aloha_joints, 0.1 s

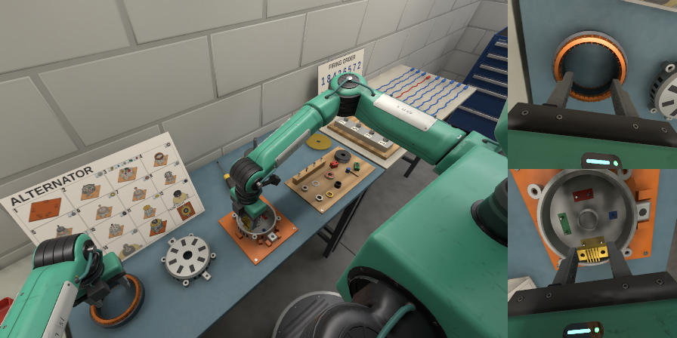R joints 96 -2 -106 95 -85 73 1, 455 142 55, 0 0 -100, -100 -8 0, 43. L joints 94 85 -103 106 -93 81 25, 473 540 62, 0 0 -100, 7 -100 0, 56. Torso joints 643. Base. Camera 112 369 700, 57 -41 -71, -58 -82 1
[1.635, 1.492, -1.803, 1.850, -1.617, 1.409, 0.434, 0.51, 1.676, -0.037, -1.857, 1.662, -1.491, 1.269, 0.018, 0.39, 0.643, 0.000, 0.000, 0.000]

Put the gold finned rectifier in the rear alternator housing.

[1.635, 1.492, -1.803, 1.851, -1.617, 1.409, 0.434, 0.51, 1.658, -0.045, -1.881, 1.657, -1.515, 1.246, 0.029, 0.30, 0.643, 0.000, 0.000, 0.000]
